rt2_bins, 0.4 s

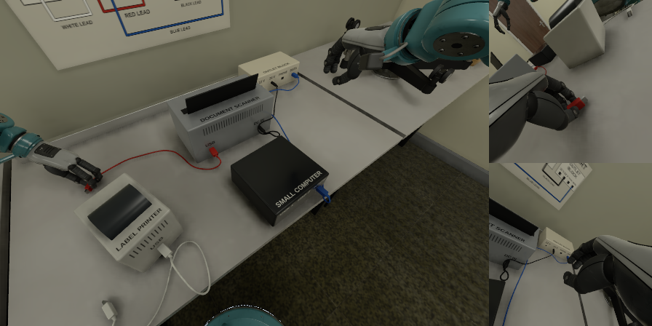R 584 -195 268, 26 5 -96, 95 17 26, 22, tips 16 51 119, 21 89 125, 5 88 126. L 498 452 10, -9 -17 -98, 4 98 -17, 4, tips 20 -53 119, 26 -72 125, 4 -70 123. Base. Head 0 52. Camera 191 0 494, 62 0 -79, 0 -100 0

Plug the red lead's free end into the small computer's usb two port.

0 128 128 128 128 128 128 197 128 128 128 128 128 128 128 128 128 129 112 152 132 128 142 255 126 127 128 128 128 128 128 128 128 128 128 128 128 128
